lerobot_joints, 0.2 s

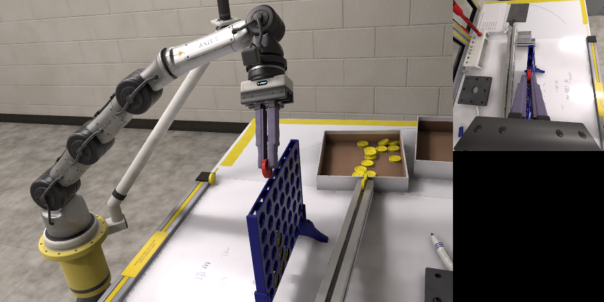R joints -52 48 -5 30 -40 100 -89, 466 360 274, 53 -34 -78, -70 -70 -17, 6. Camera 1045 93 626, -84 29 -45, 39 91 -14
{"j1.pos": -52.5, "j2.pos": 48.2, "j3.pos": -4.6, "j4.pos": 29.9, "j5.pos": -39.6, "j6.pos": 99.8, "j7.pos": -88.6, "grip.pos": 8}

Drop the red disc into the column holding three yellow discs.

{"j1.pos": -52.2, "j2.pos": 47.7, "j3.pos": -4.2, "j4.pos": 30.7, "j5.pos": -39.5, "j6.pos": 99.1, "j7.pos": -88.5, "grip.pos": 9}
